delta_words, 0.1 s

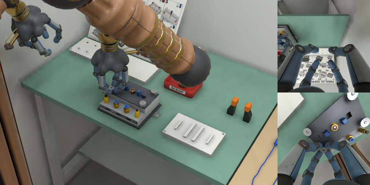R -98 1022 1195, 0 100 0, -45 0 -89, 18, tips 0 -19 177, 19 0 178, 0 19 177, -19 1 178. L -333 881 1280, 26 88 39, -94 33 -12, 50, tips 0 35 179, 35 0 179, 0 -35 179, -34 0 179. Base. Camera 1102, 0 66 75, 100 0 0

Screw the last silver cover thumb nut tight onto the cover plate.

R up 1 cw 25 close 15t500508496i487500493m499488493r515499492 L right 0 close 1t500500499i500500500m500500500r500500500 B500500500
